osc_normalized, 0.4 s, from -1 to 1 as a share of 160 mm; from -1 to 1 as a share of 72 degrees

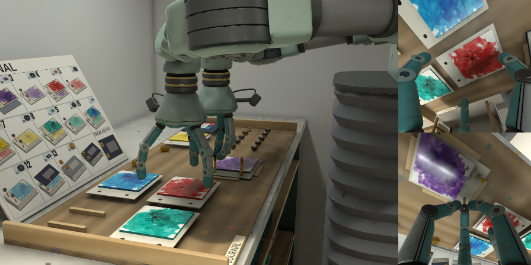R 456 58 63, 0 0 -100, 0 100 0, 14, tips 0 -16 146, 13 8 146, -13 8 146. L 477 215 68, 0 2 -100, 0 -100 -2, 131, tips 0 73 147, 64 -36 147, -63 -37 147. Base. Camera 201 937 325, 31 -92 -23, -95 -32 0

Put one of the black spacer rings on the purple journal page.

[0.006, 0.000, -0.006, 0.000, 0.000, 0.000, 1.00, 0.000, 0.000, 0.000, 0.000, 0.000, 0.000, 0.000, 0.000, 0.000, 0.000, 0.000, 0.000, 0.000, 0.000, 0.000, -0.84, 0.000, 0.000, 0.000, 0.000, 0.000, 0.000, 0.000, 0.000, 0.000, 0.000, 0.000, 0.000]
